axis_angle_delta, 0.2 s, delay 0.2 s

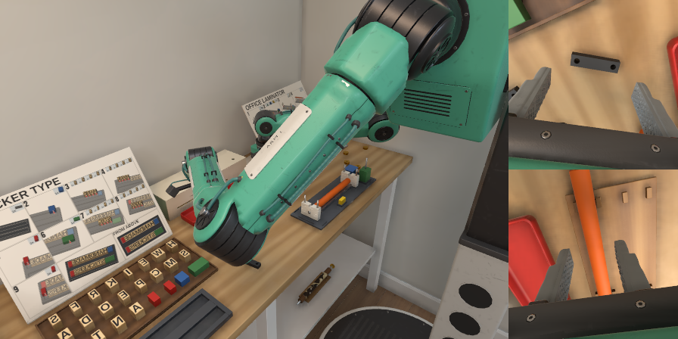R 548 24 76, -1 0 -100, -100 7 1, 44. L 521 317 71, 0 0 -100, 84 -54 0, 86. Base. Camera -131 801 694, 60 -63 -49, -74 -67 -5

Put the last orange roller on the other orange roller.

right position: 0.1 3.4 -4.3; rotation: 0.13 -0.52 0.84 0.9
left position: 0.0 0.0 0.0
base: 0.0 0.0 0.0
